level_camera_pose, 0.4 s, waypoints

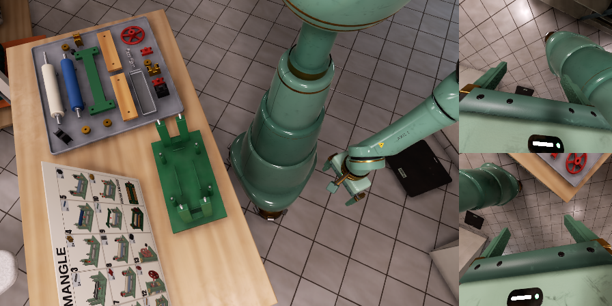R -129 565 919, 1 100 0, -93 1 37, 110. L 329 888 303, -1 100 -1, -44 0 90, 110. Base. Camera 1765, 1 91 42, 100 -1 0
R468641480501600500407501537110 L582722326499600499456500590110 B500500500

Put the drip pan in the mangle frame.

B503475615
